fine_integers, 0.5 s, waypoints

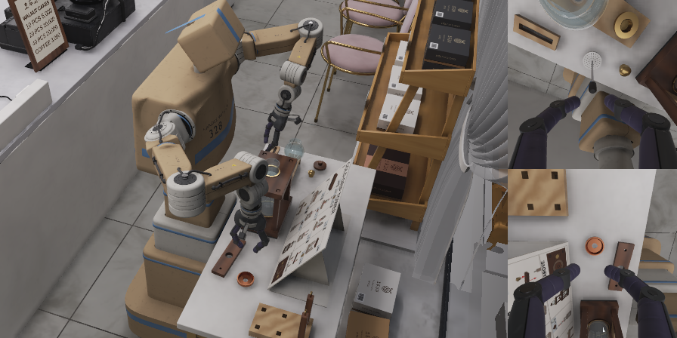R 317 -351 191, 0 0 -100, -100 3 0, 30, tips 0 -23 146, 0 23 147. L 217 190 145, -23 -13 -96, 50 -86 0, 29, tips 0 23 146, 0 -23 146. Base. Camera 610 -1435 1483, -20 73 -66, 95 31 5
31664,-35097,19062,-21862,22540,14,2951,0,-2338,14565,0,2273,14661,21743,18950,14451,29456,7934,-3954,2929,0,2320,14591,0,-2269,14641,0,0,0

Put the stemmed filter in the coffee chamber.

31745,-35113,19006,-21848,22517,74,2968,0,-2284,14572,0,2307,14670,21769,18795,12398,29443,7958,-3917,2776,0,2264,14578,0,-2073,14642,11,-18,0
